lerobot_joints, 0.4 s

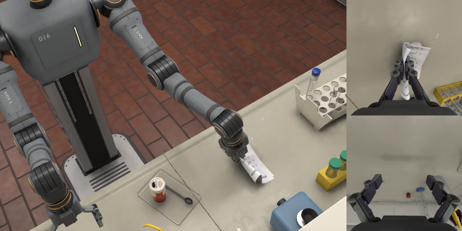R joints 44 0 82 0 -111 0, 642 -217 1016, 27 0 -96, 0 100 0, 106. L joints 52 6 51 -9 -102 -7, 647 320 922, 0 22 -98, 0 98 22, 2. Torso joints 739. Camera 1173 -160 2029, -56 28 -78, 53 84 -8
{"right_j1.pos": 44.3, "right_j2.pos": 0.0, "right_j3.pos": 82.4, "right_j4.pos": -0.2, "right_j5.pos": -110.7, "right_j6.pos": -0.1, "right_grip.pos": 100, "left_j1.pos": 52.0, "left_j2.pos": 5.9, "left_j3.pos": 51.2, "left_j4.pos": -9.1, "left_j5.pos": -101.8, "left_j6.pos": -6.6, "left_grip.pos": 2, "t1.pos": 739.0}

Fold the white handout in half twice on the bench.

{"right_j1.pos": 44.3, "right_j2.pos": 0.0, "right_j3.pos": 82.5, "right_j4.pos": -0.3, "right_j5.pos": -110.7, "right_j6.pos": -0.1, "right_grip.pos": 100, "left_j1.pos": 53.3, "left_j2.pos": 9.9, "left_j3.pos": 57.0, "left_j4.pos": 5.1, "left_j5.pos": -107.9, "left_j6.pos": -2.7, "left_grip.pos": 0, "t1.pos": 739.0}
